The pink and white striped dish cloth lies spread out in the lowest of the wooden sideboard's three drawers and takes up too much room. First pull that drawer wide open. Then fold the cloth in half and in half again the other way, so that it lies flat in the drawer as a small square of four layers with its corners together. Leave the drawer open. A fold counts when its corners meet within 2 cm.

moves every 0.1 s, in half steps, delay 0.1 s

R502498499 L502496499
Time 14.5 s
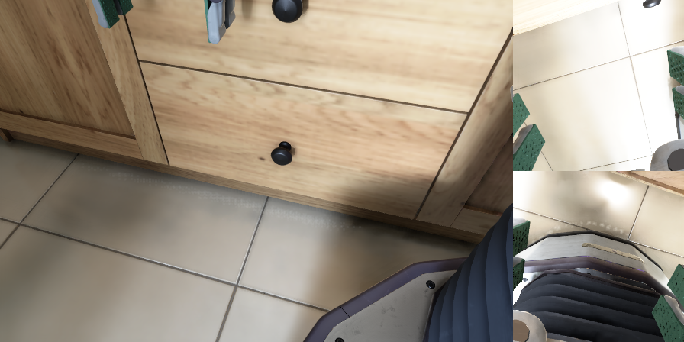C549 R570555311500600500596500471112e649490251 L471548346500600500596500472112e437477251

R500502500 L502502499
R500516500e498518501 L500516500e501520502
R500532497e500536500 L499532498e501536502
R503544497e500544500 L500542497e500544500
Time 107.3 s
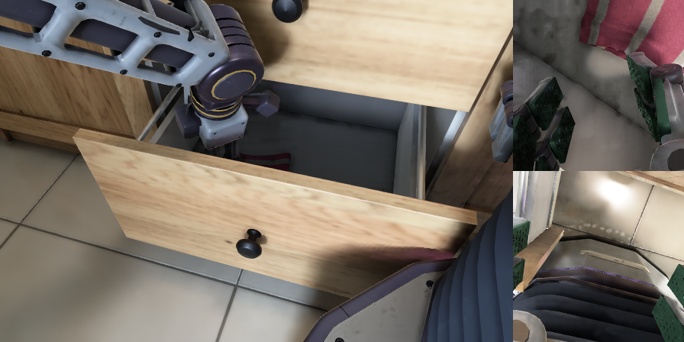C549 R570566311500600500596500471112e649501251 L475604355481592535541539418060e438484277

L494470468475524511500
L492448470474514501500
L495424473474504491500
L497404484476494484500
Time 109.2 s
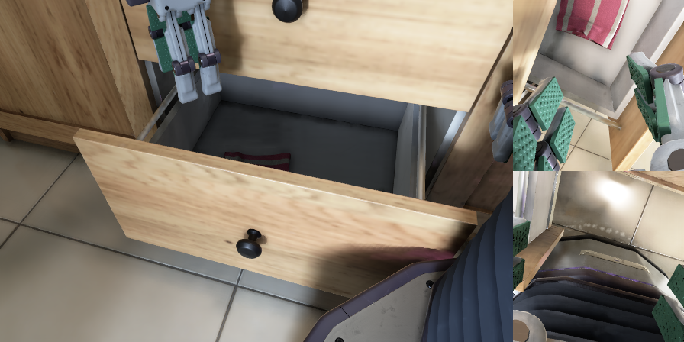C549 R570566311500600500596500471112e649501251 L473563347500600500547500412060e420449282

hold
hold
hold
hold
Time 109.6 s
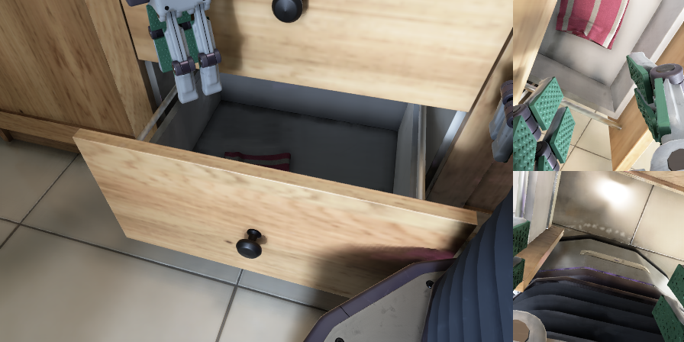C549 R570566311500600500596500471112e649501251 L473563347500600500547500412060e420449282

hold
hold
hold
hold
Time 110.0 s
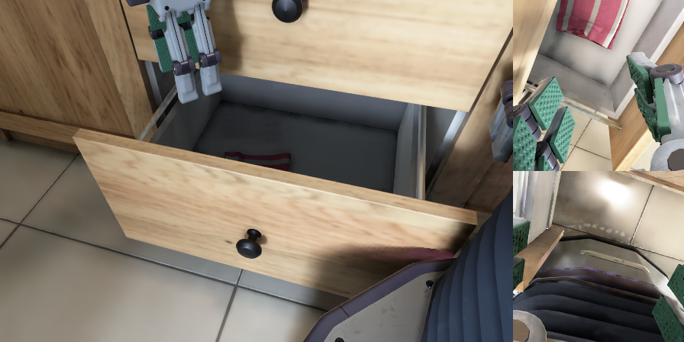C549 R570566311500600500596500471112e649501251 L473563347500600500547500412060e420449282

done
